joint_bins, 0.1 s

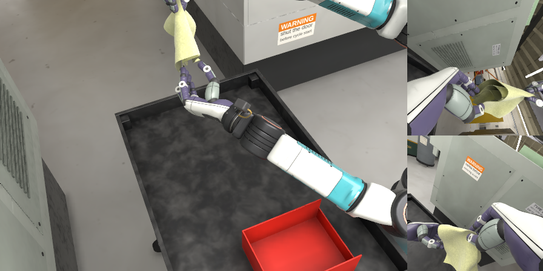R joints 120 31 -54 46 74 -94 5, 669 -273 1290, 9 15 -98, 97 19 11, 0, tips 17 38 123, 22 55 121, 3 50 124, -13 48 120, -28 50 106. L joints 80 6 -60 69 108 -17 77, 665 -222 1154, -16 -91 38, -90 29 32, 26, tips 15 -27 122, 21 -68 123, 4 -68 123, -13 -69 120, -28 -70 108. Torso joints 304. Camera 853 439 1698, -19 -64 -74, -93 36 -8

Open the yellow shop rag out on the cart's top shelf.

128 128 128 127 128 128 128 0 128 128 128 128 128 128 128 128 128 128 128 128 128 128 128 128 128 128 128 128 128 128 72 128 128 128 128 128 128 128 128 128 128 128 128 128 128 128 128
